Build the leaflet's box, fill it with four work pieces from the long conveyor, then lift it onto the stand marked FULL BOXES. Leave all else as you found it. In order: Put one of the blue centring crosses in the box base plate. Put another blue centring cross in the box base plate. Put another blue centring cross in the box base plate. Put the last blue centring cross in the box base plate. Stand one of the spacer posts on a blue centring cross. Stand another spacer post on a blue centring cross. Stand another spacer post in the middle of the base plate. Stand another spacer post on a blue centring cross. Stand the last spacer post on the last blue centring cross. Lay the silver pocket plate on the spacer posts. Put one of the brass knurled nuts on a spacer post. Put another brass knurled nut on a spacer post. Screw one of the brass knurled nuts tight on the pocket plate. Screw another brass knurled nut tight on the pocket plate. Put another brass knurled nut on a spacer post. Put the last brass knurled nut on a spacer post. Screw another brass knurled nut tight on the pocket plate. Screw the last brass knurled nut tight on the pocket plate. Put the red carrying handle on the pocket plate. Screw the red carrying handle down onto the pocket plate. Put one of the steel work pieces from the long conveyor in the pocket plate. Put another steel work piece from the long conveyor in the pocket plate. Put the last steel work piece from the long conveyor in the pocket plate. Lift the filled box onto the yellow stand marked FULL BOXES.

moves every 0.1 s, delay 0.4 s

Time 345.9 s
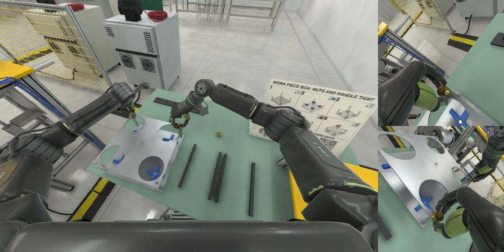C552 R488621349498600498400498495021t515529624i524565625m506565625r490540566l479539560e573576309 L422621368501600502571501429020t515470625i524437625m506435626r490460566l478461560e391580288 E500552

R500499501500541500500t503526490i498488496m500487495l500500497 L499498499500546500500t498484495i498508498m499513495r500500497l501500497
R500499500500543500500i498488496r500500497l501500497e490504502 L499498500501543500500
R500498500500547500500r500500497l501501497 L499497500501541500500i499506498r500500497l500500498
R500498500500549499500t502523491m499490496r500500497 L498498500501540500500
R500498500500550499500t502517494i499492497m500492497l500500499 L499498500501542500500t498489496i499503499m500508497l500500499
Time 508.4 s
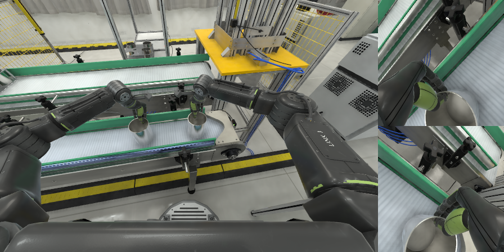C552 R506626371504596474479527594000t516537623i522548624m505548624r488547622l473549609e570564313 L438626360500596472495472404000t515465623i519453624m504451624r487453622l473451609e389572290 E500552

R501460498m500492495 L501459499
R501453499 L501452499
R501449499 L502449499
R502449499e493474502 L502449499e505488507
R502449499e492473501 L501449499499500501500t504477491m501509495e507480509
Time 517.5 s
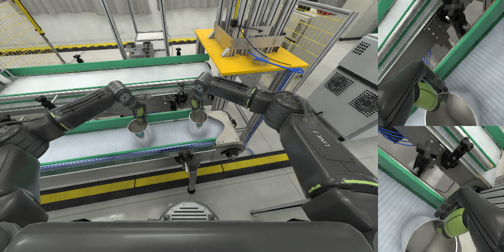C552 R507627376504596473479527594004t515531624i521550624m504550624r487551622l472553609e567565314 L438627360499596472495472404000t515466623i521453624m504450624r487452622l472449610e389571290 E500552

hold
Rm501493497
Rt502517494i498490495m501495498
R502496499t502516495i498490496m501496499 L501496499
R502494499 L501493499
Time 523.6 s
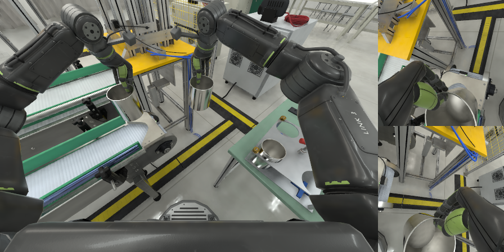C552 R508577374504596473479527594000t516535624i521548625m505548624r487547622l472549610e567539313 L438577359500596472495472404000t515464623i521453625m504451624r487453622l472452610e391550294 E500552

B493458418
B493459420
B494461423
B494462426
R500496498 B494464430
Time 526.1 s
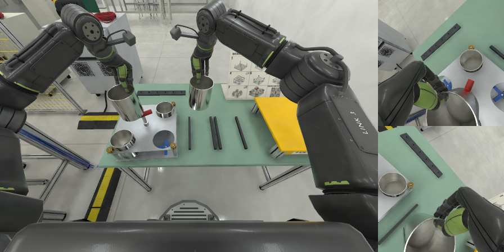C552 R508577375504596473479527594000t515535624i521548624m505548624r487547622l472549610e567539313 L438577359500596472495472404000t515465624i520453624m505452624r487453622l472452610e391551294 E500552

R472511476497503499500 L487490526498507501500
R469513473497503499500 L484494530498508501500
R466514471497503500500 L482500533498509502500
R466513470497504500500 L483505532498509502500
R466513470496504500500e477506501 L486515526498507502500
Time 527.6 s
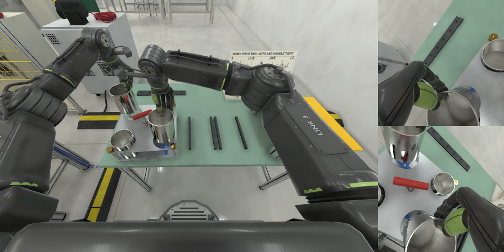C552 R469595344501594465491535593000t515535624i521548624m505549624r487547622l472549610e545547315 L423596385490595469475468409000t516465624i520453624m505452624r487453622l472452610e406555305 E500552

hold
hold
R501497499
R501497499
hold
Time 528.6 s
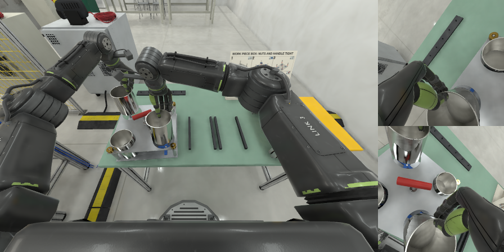C552 R468596343501593464492536593000t516535624i521548624m505549624r487547622l472549610e544547315 L423597385489595470475468409000t516465624i520453624m505452624r487453622l472452610e406556305 E500552

R500509499500500499500 L502507498
R502506499 L503505498
R502505499 L502504497e501501500
R502505498e498502501 L502504497e502501499
R501502498 Le503501501
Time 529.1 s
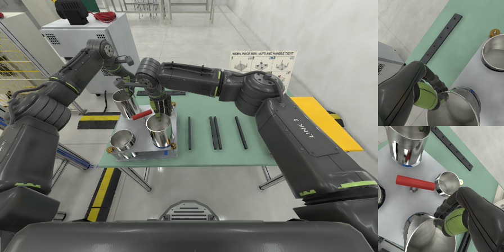C552 R467603344503594467492534594000t516535624i521548624m505549624r487547622l472549610e542550314 L423603386492595469475468409000t516465624i520453624m505452624r487453622l472452610e406559305 E500552

L501495499499500500500
hold
hold
Lt503477491i498518490m500507495
hold
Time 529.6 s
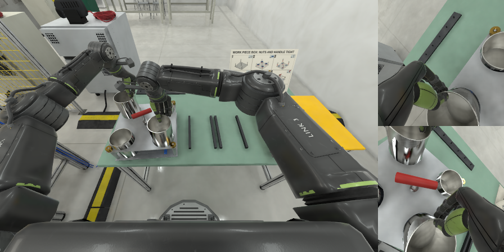C552 R467604345503594467493533594000t516535624i521548624m505549624r487547622l472549610e542549315 L424604386492595470475469408000t516465624i520453624m505452624r487453622l472452610e405558304 E500552

R502496498
hold
R502496498
hold
hold
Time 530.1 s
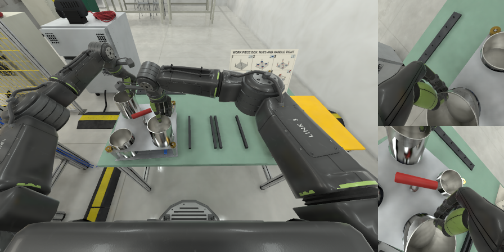C552 R467605344503594467492533594000t516535624i521548624m505549624r487547622l472549610e542550314 L423605386492595470475469409000t515465624i521453624m505451624r487453622l472452610e405558304 E500552

hold
R502509498 L502508497499500501500
R502521499 L502520497
R501526499 L502526497
R501523499 L503523498499500501500
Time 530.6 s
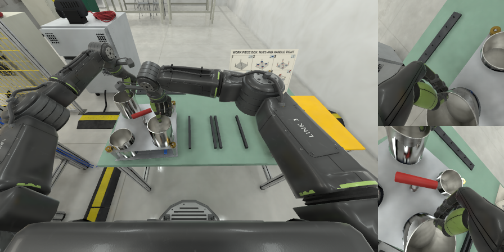C552 R467605344503594467492533594000t516535624i521548624m505549624r487547622l472549610e542550314 L423605386492595470475469409000t515465624i521453624m505451624r487453622l472452610e405558304 E500552

R501517498t504522491i498482491 L502516497
R501510498 L502509497
R501506498e497513498 L501505498
R501504498e496514498 L502504498499500501500
Re498508498
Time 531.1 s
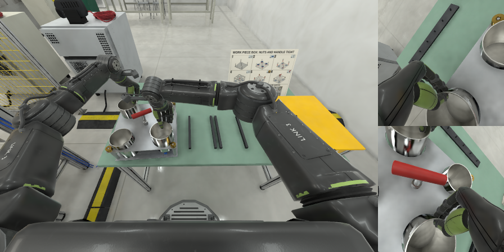C552 R467617344503594467493533594000t516535624i521548624m505549624r487547622l472549610e542556314 L424617385491595469475468409000t515465624i521453624m505451624r487453622l472452610e406563304 E500552

R502498499 L501497498
hold
hold
Rt503520493i499485492m499494497 Lt504480493i498516492m499507496
Rt502515495i500487494m499495498 Lt504485495i498513494m499506497
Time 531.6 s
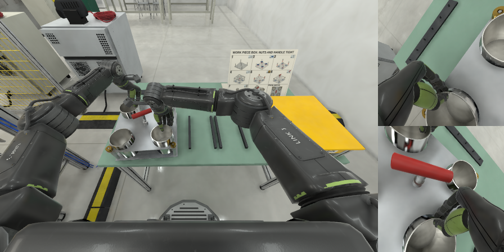C552 R467621345503594467493533594000t516535624i520547624m505548624r487547622l472549610e542562314 L424621386490595469475468409000t515465624i521453624m505451623r487453622l472452610e406566304 E500552

Rt501512496i499489494m500497498 Lt503488496i498512495m500504498
Rt501511497i500490496m501497499 Lt502489497i499511495m500502499
Rt501509497i501492496m501499499 Lt501490497i498508496m500501500
Rt500509498i500493497m500499500 Lt501491497i496507497m500501500
Rt500508498i499494497 Lt502491498m500501500
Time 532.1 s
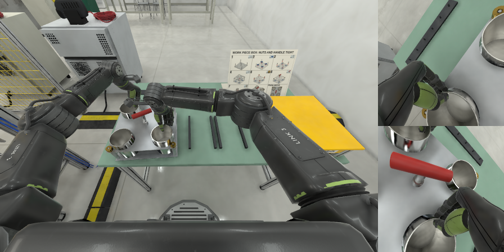C552 R467621345503594467492533594000t515534624i519547624m503548624r487547622l472549610e542562314 L424621386490595469475468409000t516466624i521453625m504452623r487453622l472452610e406566304 E500552

Ri500494498 Lt502492498i499507497
R501499498500500500500t500506498i500496498m500499499 L501499498501500500500t501494499i500505498
Rt500502499i500499499 Lt500498499i500502499m501500500
Rt500499500i500502500m500501500r500501500l500501500 Lt500500499i500498501m500498501r500499500l500499500
R501499499t500496500i500504500m500504500r500504500l500504500 Lt500502499i500492502m500496500r500496500l500496500
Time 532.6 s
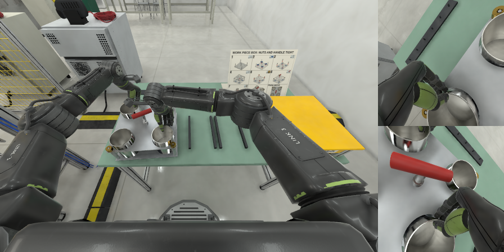C552 R467621345503594467493533594000t515532624i520547624m504548624r487547622l472549610e541562314 L424621386491595469475468409000t515467624i521453625m504452624r487453622l472452610e407566304 E500552

Rt500495500i500506500m500506500r500506500l499505500 L501499498499500501500t500504500i499498500m499494501r500494500l499495500
Rt500490500i500522502m500513500r500517500l499519501 Lt500512500i501478501m500486500r499484500l499483500
Rt500495500i500522501m500513501l500516500 Lt500508501i501476500m500487502r500486500
Rt500500501i500523501m500512501r500509500l501510499 Lt500501500i500474498m500488501r501491500l501488500
Rt500503500i500519501m500513502r500506500l502504499 Li500475498m500486502r501493500l501493500
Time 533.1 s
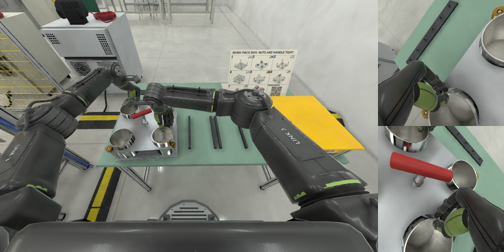C552 R467621345503594467493533594005t515530624i520549624m504551624r487549622l472552609e541562314 L424621386491595470475469408003t515469624i521453625m504450623r487451622l472449609e406566304 E500552

Ri501516502m500512502 L501503500t500497500i499481500m500487502r500496500l501496500
R502502501i501514503 L501501500i500487500m500489502
R502493500m500509503l500501500 L501492499i500502502m500490503
R502483500i501511503m500507503 L501480499i501510503m500496502
R501474499m500499501 L500470499i500511503m500505500
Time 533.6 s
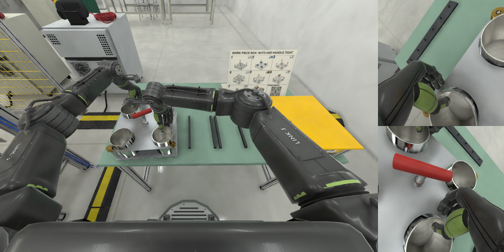C551 R467620346503594467492533594025t515526624i520566622m504565623r487566622l472568609e541562315 L423620387490595470475469408027t515475624i521430621m504435623r488434622l472431610e406566306 E500552

R502468497i500493500m500494499 L501467497m500507499
R502461497i499489500m500494499e500479501 L502461497
R502457498m500496499 L501457498i500501500
R501460499i500495500e497473499 L501460499m500501500
R501469500e496473498 L501468499e507482504
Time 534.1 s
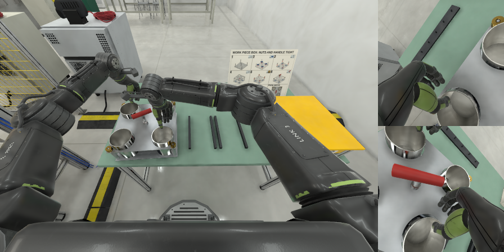C552 R467610345503594467493533594033t515526624i522577626m504572626r487568622l473570609e542557315 L424610386490595470475469408029t515474624i521431625m504430625r487432622l472430610e405561304 E500552

R501481500e498484498 L501481498e506488503
Re498494499 Le504494501
hold
hold
hold
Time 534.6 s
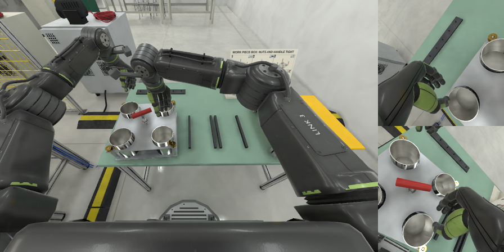C552 R467593345503594467492533594026t515526624i521567626m504568625r487568622l473570609e541545315 L423592386490595470475469408027t515474624i521432625m504433625r487432622l472430610e406553306 E500552

hold
hold
R501499499
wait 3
Lt515495500i501489501m500495502r500499500
Lt539475492i503464498m500478505r499488502l499496500
Lt549456477i504441485m500445498r497458499l495485499
Lt534443461i504444475m500433484r497443490l490464489
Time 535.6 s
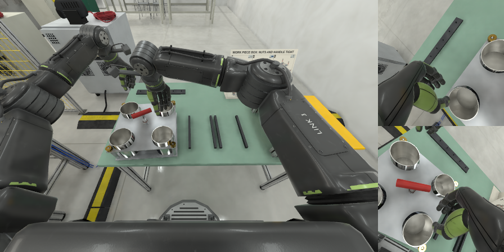C552 R467592345503594467492533594026t515526624i521567626m504568625r487568622l473570609e541543314 L424592386490595470475468408027t515474624i521432625m504433625r487432622l472430610e406552306 E500552

Lt501443456i503466479m500443474r496440474l490457480
Lt489464471i502486488
Lt491486489i501493493m500491493r499489491l498486489
Lt497498500i500504503m501503503r501501500l499493493
Lt502502502i498527512m501522513r501512508l500500499
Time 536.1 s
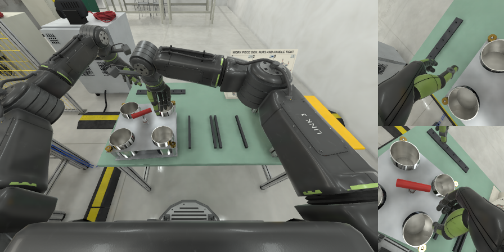C552 R467592345503594467492533594026t515526624i521567626m504568625r487568622l473570609e541543314 L424592386490595470475468408040t571423595i525369608m504368620r484381618l464403604e406552306 E500552

Lt502503503i497547509m501545513r503532512l503516509
Lt501503503i497547500m500554501r503549506l506537510
Lt501502502i499530492m500540492r503546496l507544501
Lt503502500r501526493l504532493
Lt503503501m500506496
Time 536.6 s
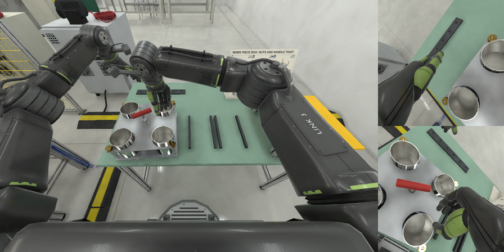C552 R467592345503594467492533594026t515526624i521567626m504568625r487568622l473570609e541543314 L424592386490595470475468408003t561400577i524389613m505375619r484374611l461385592e406552306 E500552

Lm500502499r500504498
Ri500501500
Rt515505500i501513501m500505502r500501500
Rt539524492i502539497m499524504r499512502l498504500
Rt549543477i504561482m499557497r498533501l494519498
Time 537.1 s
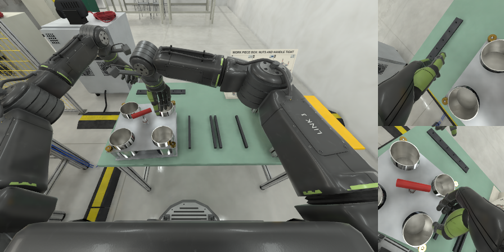C552 R467592345503594467492533594026t515526624i521567626m504568625r487568622l473570609e541543314 L424592386490595470475468408000t563403579i523419605m505415611r486419607l468431591e406552306 E500552

Rt534556462i504556474m500569482r496559488l490535491
Rt501557456i503531481m501557473r497556480l490542481
Rt490537471i501512490l495529482
Rt493514488i501506493m501506494r499514489l499513489
Rt498501499i500496502m500496503r499506494l500505495
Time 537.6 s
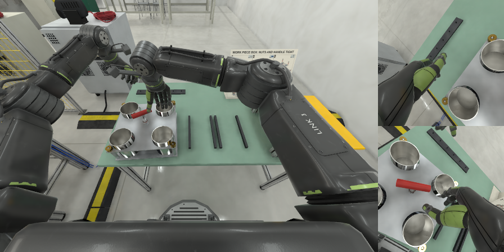C552 R467592345503594467492533594043t563557611i524619617m503611628r486592624l468583609e541543314 L424592386490595470475468408000t564404580i523419605m505416611r487421606l468431591e406552306 E500552

Rt503497502i498473512m500477513r500494503l500499500
Rt503496503i497451510m500455513r502469512l502483508
Rt504495504i498456500m500446502r504450507l505464509
Ri499470492m500460493r503453497l506460500
Rt501498502r502472494l504471493
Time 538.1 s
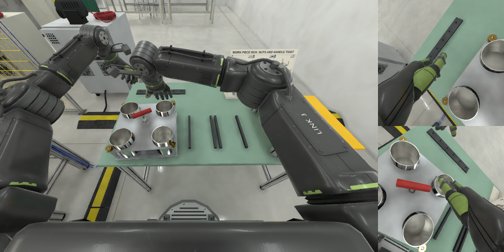C552 R467592345503594467492533594026t561601575i526637603m504647608r482641602l461619589e541543314 L424592386490595470475468408000t564404580i523419605m505416611r487421606l468431591e406552306 E500552

Rm500493497l502485494
Rr500495498
R502500500500502500500r500498498l500498499 L501499498500499500500
R504500503498510502500 L498499494498490499500
R507501506497518504500 L494500488496481497500
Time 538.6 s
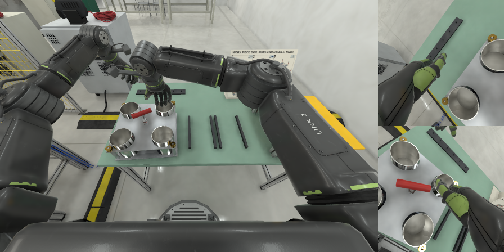C552 R467592345503594467492533594000t564596580i523581605m504585612r487581608l468571592e541543314 L424592386490595470475468408000t564404580i523419605m505416611r487421606l468431591e406552306 E500552

R510502508497524506500 L491501484496473496500
R511503509497527507500 L490502481496469495500
R511504509497528507500 L489503480496467494500
R511506508497527507500e510505501 L489504479496467493500
R511507508498527507500e511507501 L490505479497467493500
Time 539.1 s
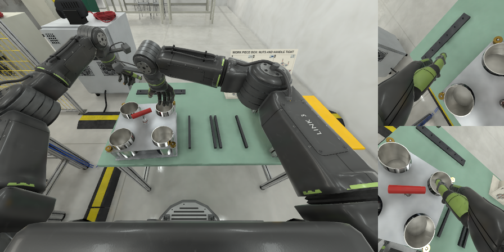C552 R468593347493593464509536593000t564596580i523581605m504584611r487578606l468569591e542544315 L422593382499594465492465406000t564404580i523419605m505416611r487421606l468431591e404552304 E500552

R511507508499528507500e510508501 L490507479497467493500
R510510507500528507500 L490508479498467493500
R510513507500527507500 L490511478499467493500
R509515507501527508500 L490512478500467493500e479506474
R509520507502528507500 L490516478501467493500
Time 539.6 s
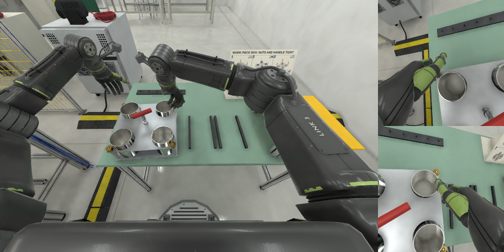C552 R473597353460588473551545573000t564596580i523581605m504584611r487579606l468569591e549549316 L417596371535589471547457423000t564404580i523419605m505416611r487421606l468431591e389557293 E500552

R509527506502527506500 L491522478501467493500
R508533505502526506500 L492529478502468493500
R507537504502521505500 L493538481502471495500
R505540503502516504500e499521497 L495544484502476496500
R503536502501509502500 L497541489502484497500
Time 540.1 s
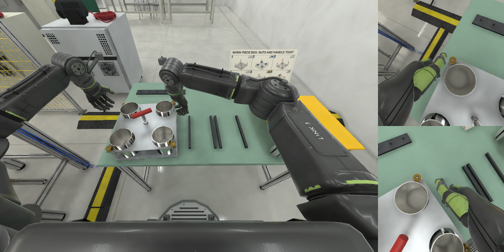C552 R477608359442581500575553540000t564596580i523581605m504584611r487579606l468569591e555558316 L412605361556583502577449463000t564404580i523419605m505416611r487421606l468431591e378562278 E500552

R502527500501504501500 L499533494501492499500
R502515499 L500519497500497500500
hold
hold
hold
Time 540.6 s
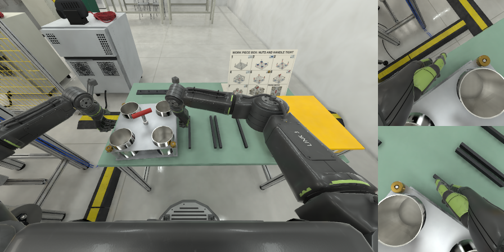C552 R479626361440578517579557522000t564596580i523581605m504584611r487579606l468569591e555567315 L409625355556579526582444490000t564404580i523419605m505416611r487421606l468431591e374567270 E500552

hold
hold
L501499500
R500498499 L501499501
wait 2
R501499499
hold
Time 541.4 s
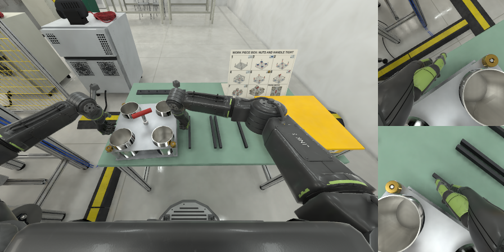C552 R479628361440578518579557521000t564596580i523581605m504584611r487579606l468569591e555569314 L409628355556579526582444491000t564404580i523419605m505416611r487421606l468431591e374568269 E500552

R498499499 L504499499
R492499498 L510499500
R487499498500500499500 L516498501500500501500
R485499498 L517498502
R486499498 L517498502
R486499498500500499500 L517498501500500501500e505500509
R490498498 L513498500
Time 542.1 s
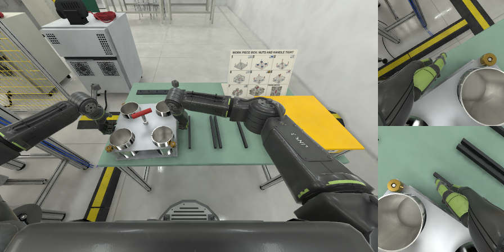C552 R477628361440578517579557521000t564596580i523581605m504584611r487579606l468569591e553569314 L410628356556579526583444491000t564404580i523419605m505416611r487421606l468431591e375569270 E500552

R495498498 L507498500
hold
hold
hold
R501493499 L500493499
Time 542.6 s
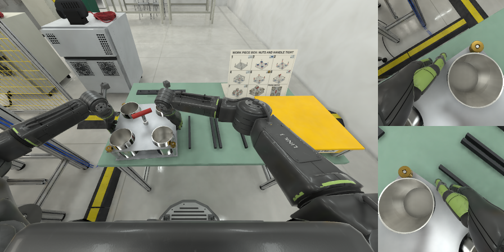C552 R469628361441579517580555521000t564596580i523581605m504584611r487579606l468569591e544569314 L418628357555580526583446491000t564404580i523419605m505416611r487421606l468431591e377570275 E500552

R501488499 L500488499
R501486499 L501485499
R502486499 L502485499
R502481499 L501481499l501503499
R502476499l501496499 L501476499i500502500
